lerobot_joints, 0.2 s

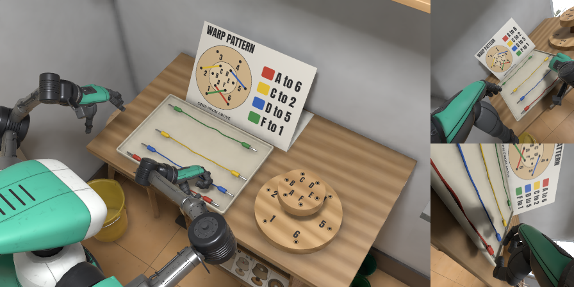R joints 114 10 -108 101 -128 100 -113, 529 -24 50, 12 -63 -77, 98 18 0, 14, tips 17 27 106, 17 67 108, 6 43 74, -9 40 66, -21 39 59. L joints 80 63 -18 130 80 -115 49, 418 255 275, 0 0 -100, -100 0 0, 96, tips 15 12 123, 21 -106 124, 4 -106 125, -13 -107 122, -28 -104 102. Torso joints 156. Base. Camera 60 -647 1356, 38 45 -80, 72 -69 -5
{"right_j1.pos": 113.8, "right_j2.pos": 10.1, "right_j3.pos": -107.8, "right_j4.pos": 101.4, "right_j5.pos": -128.2, "right_j6.pos": 100.2, "right_j7.pos": -112.7, "right_grip.pos": 14, "right_thumb_x.pos": 16.9, "right_thumb_y.pos": 26.6, "right_thumb_z.pos": 106.3, "right_index_x.pos": 17.4, "right_index_y.pos": 67.3, "right_index_z.pos": 107.6, "right_middle_x.pos": 5.8, "right_middle_y.pos": 43.5, "right_middle_z.pos": 74.2, "right_ring_x.pos": -9.5, "right_ring_y.pos": 40.4, "right_ring_z.pos": 65.8, "right_little_x.pos": -21.0, "right_little_y.pos": 38.6, "right_little_z.pos": 59.4, "left_j1.pos": 80.1, "left_j2.pos": 63.0, "left_j3.pos": -18.4, "left_j4.pos": 130.3, "left_j5.pos": 79.6, "left_j6.pos": -114.9, "left_j7.pos": 49.1, "left_grip.pos": 100, "left_thumb_x.pos": 15.0, "left_thumb_y.pos": 12.0, "left_thumb_z.pos": 123.1, "left_index_x.pos": 21.1, "left_index_y.pos": -105.7, "left_index_z.pos": 124.2, "left_middle_x.pos": 4.0, "left_middle_y.pos": -106.2, "left_middle_z.pos": 125.3, "left_ring_x.pos": -12.5, "left_ring_y.pos": -106.9, "left_ring_z.pos": 121.5, "left_little_x.pos": -28.1, "left_little_y.pos": -104.4, "left_little_z.pos": 102.2, "t1.pos": 156.1, "forward.pos": 0.0, "left.pos": 0.0, "turn_left.pos": 0.0}

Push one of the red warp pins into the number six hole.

{"right_j1.pos": 113.6, "right_j2.pos": 10.4, "right_j3.pos": -108.2, "right_j4.pos": 101.5, "right_j5.pos": -128.5, "right_j6.pos": 99.9, "right_j7.pos": -112.5, "right_grip.pos": 14, "right_thumb_x.pos": 16.9, "right_thumb_y.pos": 27.3, "right_thumb_z.pos": 106.3, "right_index_x.pos": 17.3, "right_index_y.pos": 66.5, "right_index_z.pos": 107.5, "right_middle_x.pos": 5.7, "right_middle_y.pos": 43.5, "right_middle_z.pos": 74.1, "right_ring_x.pos": -9.5, "right_ring_y.pos": 40.6, "right_ring_z.pos": 65.8, "right_little_x.pos": -20.6, "right_little_y.pos": 38.7, "right_little_z.pos": 58.8, "left_j1.pos": 80.1, "left_j2.pos": 63.0, "left_j3.pos": -18.5, "left_j4.pos": 130.3, "left_j5.pos": 79.6, "left_j6.pos": -114.9, "left_j7.pos": 49.1, "left_grip.pos": 100, "left_thumb_x.pos": 15.0, "left_thumb_y.pos": 12.0, "left_thumb_z.pos": 123.1, "left_index_x.pos": 21.1, "left_index_y.pos": -105.7, "left_index_z.pos": 124.2, "left_middle_x.pos": 4.0, "left_middle_y.pos": -106.2, "left_middle_z.pos": 125.3, "left_ring_x.pos": -12.5, "left_ring_y.pos": -106.9, "left_ring_z.pos": 121.5, "left_little_x.pos": -28.1, "left_little_y.pos": -104.4, "left_little_z.pos": 102.2, "t1.pos": 156.1, "forward.pos": 0.0, "left.pos": 0.0, "turn_left.pos": 0.0}
